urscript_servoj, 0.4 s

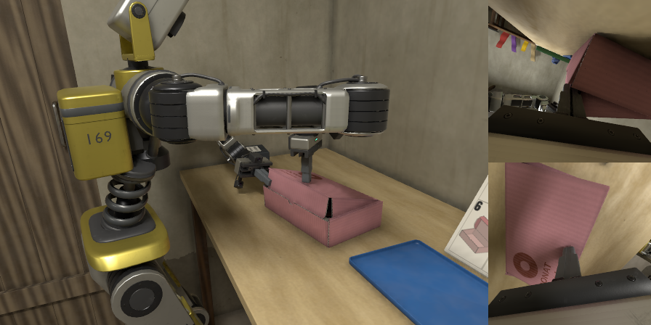R joints 88 32 -94 105 -93 86 -49, 414 -95 139, 0 0 -100, -85 -53 0, 0. L joints 79 45 -126 98 -154 -39 43, 382 39 92, 1 -98 -18, 99 4 -16, 2. Torso joints 427. Base. Camera -119 -773 477, 43 84 -32, 88 -47 -5
servoj([1.5373, 0.5623, -1.6365, 1.8373, -1.6212, 1.4990, -0.8537]) # right
rq_move(255) # right
servoj([1.3720, 0.7909, -2.1919, 1.7083, -2.6920, -0.6823, 0.7524]) # left
rq_move(251) # left
set_torso([0.427])
set_base([0.000, 0.000, 0.0000])

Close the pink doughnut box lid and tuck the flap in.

servoj([1.3791, 0.7949, -2.1945, 1.7208, -2.6945, -0.6691, 0.7514]) # left
rq_move(216) # left
set_base([0.000, 0.000, 0.0002])
